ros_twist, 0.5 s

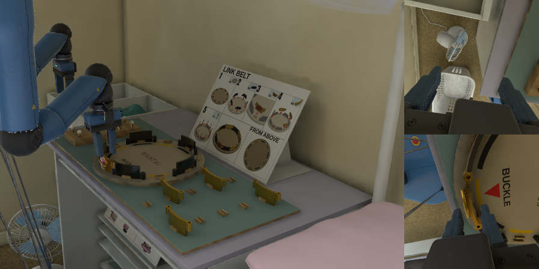R 343 -61 85, 5 0 -100, 100 0 5, 30. L 417 467 123, 0 0 -100, 0 -100 0, 94. Base. Camera -216 -1350 648, 54 77 -34, 82 -57 2

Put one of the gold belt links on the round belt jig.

right_twist: {linear: {x: 0.058, y: -0.177, z: 0.015}, angular: {x: 0.00, y: 0.03, z: 0.00}}
right_gripper: {position: 0.030}
left_twist: {linear: {x: 0.000, y: 0.000, z: 0.000}, angular: {x: 0.00, y: 0.00, z: 0.00}}
left_gripper: {position: 0.094}
cmd_vel: {linear: {x: 0.000, y: 0.000}, angular: {z: 0.000}}
